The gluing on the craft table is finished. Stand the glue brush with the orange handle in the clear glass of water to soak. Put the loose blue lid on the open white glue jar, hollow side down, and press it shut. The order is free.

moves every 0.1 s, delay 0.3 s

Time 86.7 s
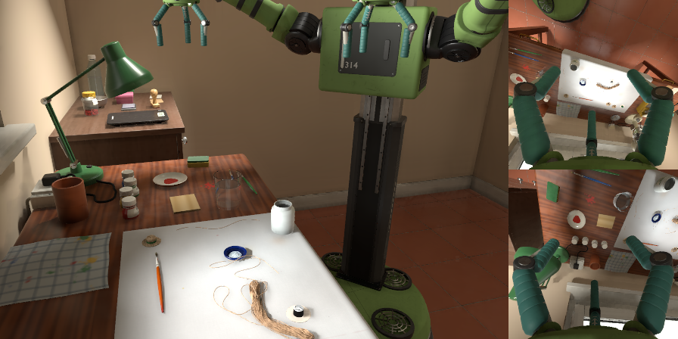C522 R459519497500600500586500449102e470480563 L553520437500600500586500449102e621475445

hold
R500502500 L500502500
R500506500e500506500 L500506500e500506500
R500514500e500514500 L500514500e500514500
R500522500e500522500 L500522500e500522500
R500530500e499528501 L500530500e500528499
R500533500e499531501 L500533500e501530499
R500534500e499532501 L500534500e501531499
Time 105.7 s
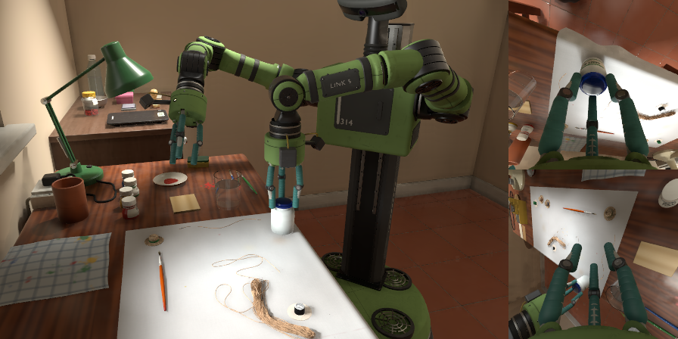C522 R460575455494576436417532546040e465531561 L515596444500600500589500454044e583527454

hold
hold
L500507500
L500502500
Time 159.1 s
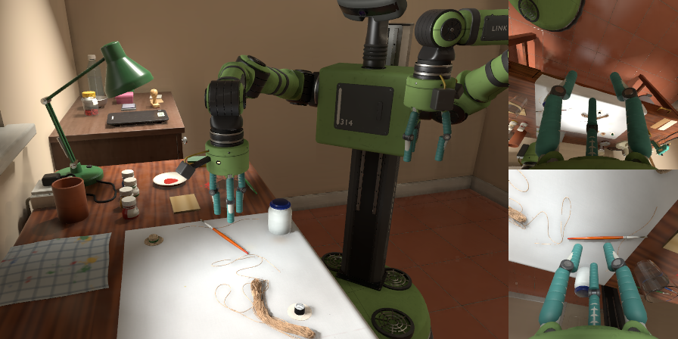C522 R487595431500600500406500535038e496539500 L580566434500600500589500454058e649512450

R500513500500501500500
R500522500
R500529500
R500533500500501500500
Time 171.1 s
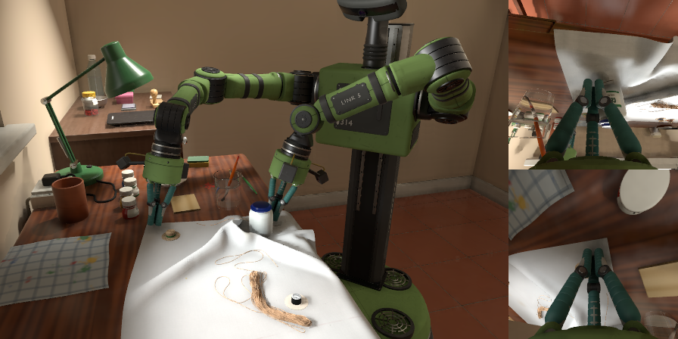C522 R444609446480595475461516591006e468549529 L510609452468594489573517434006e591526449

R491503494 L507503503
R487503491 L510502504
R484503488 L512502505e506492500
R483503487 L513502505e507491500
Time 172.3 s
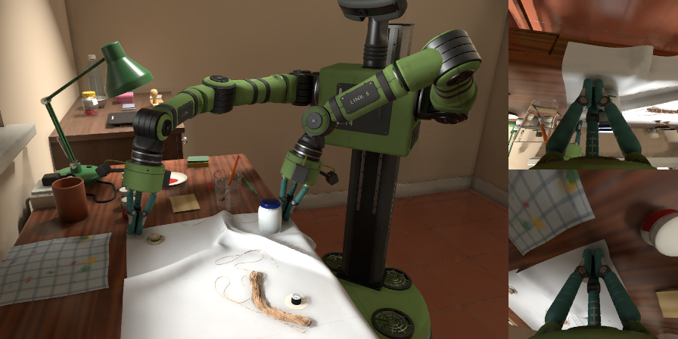C522 R434611439480595474461516591006e476553517 L517611455467594488573517434006e595523449

hold
hold
hold
R499497500 L501497500
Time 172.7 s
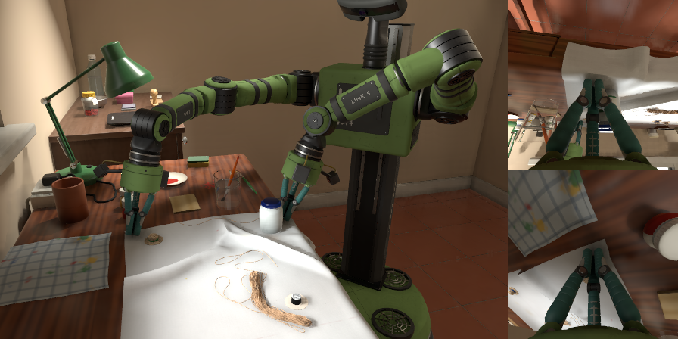C522 R433611439480595474461516591006e476554516 L517611455467594488573517434006e595522449

R500489500500500500505 L501489500500500499506
R502473503 L505473501
R506457508500500500512 L510456503500500500516
R510445515 L518445504e531472503
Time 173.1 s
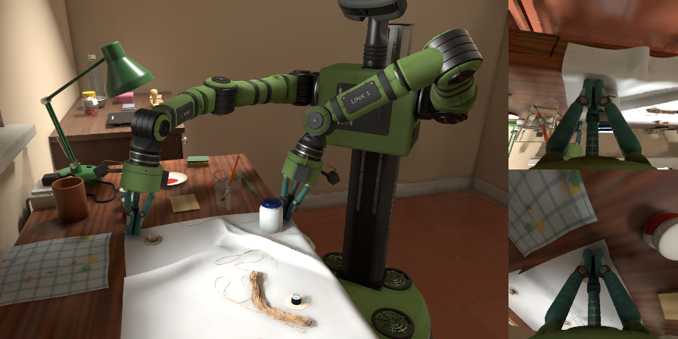C522 R433610439480595475461516591009e476553516 L517610455468594488573517434006e595522449

R512442522500500500520 L526441504500500500519e538470504
R513443528 L533443502e545471504
R514446535500500500527 L539446500500501500526e550475503
R516448539 L544449498
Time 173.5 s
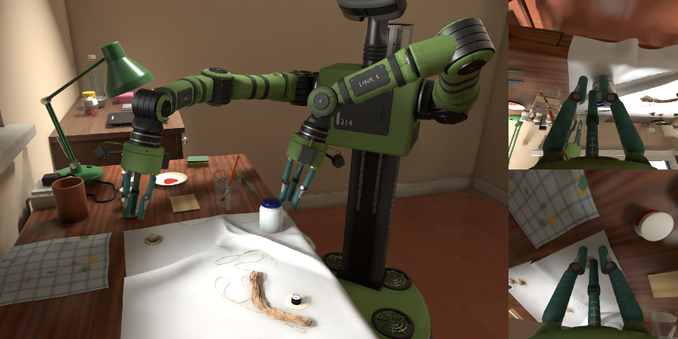C522 R436596442480594474461516591031e473545522 L522596456468594488573517434033e603515450

R516451541500500500519e488473544 L546452497500500500519
R515457538 L543458497
R512465533 L536465497
R508477522501500499500 L524477498
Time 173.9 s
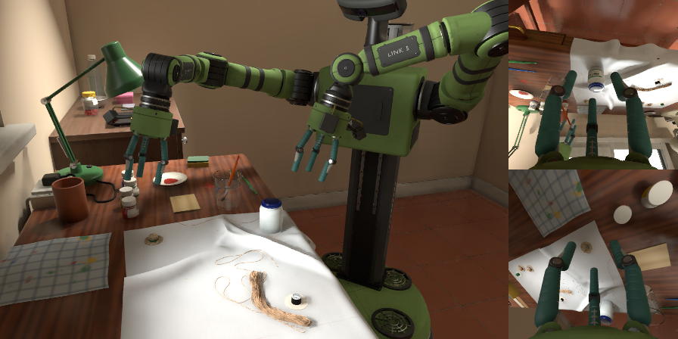C522 R440580453479594474461517591068e468537535 L534580456467594488573517434069e619508450

R504488512
hold
hold
hold
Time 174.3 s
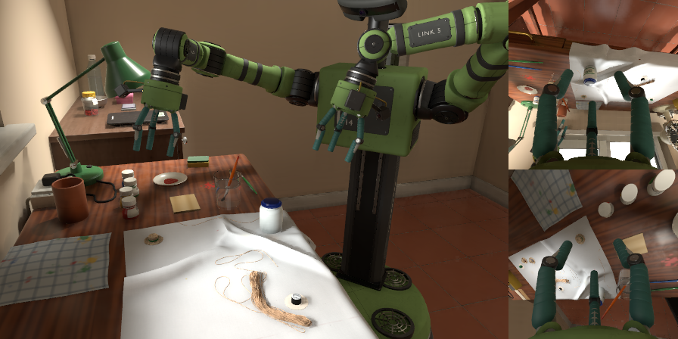C522 R443571461479594474461517591070e467533542 L543571455467594488573517434070e629506451

hold
hold
hold
hold
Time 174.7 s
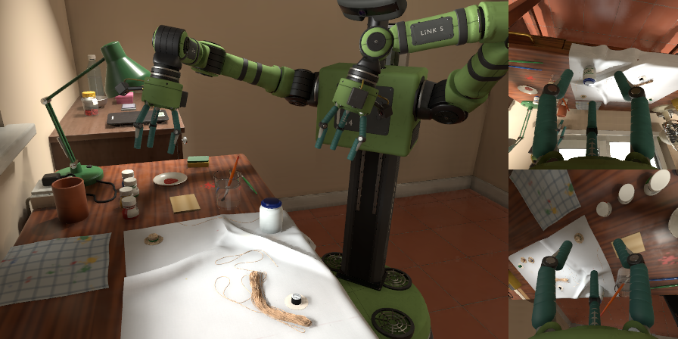C522 R443570461480595474461516591070e467532543 L543570455468594488573517434070e630506451

hold
hold
hold
hold
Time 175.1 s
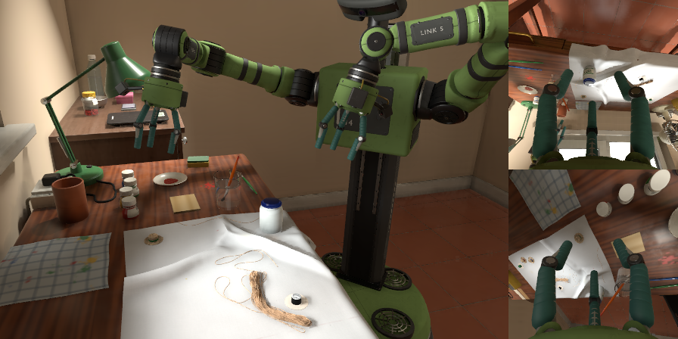C522 R443570461480595475461516591070e467532543 L543570455468594488573517434070e630506451

hold
hold
hold
hold
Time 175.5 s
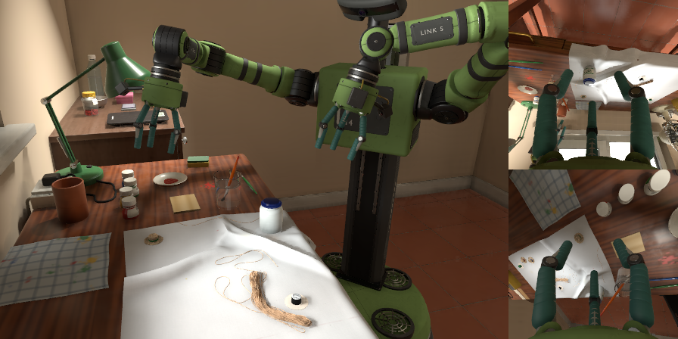C522 R443570461480595475461516591070e467532543 L543570455468594488573517434070e630506451

hold
hold
hold
hold
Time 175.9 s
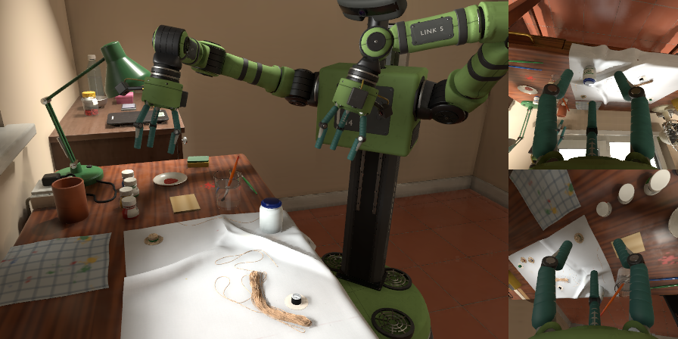C522 R443570461480595475461516591070e467532543 L543570455468594488573517434070e630506451

done
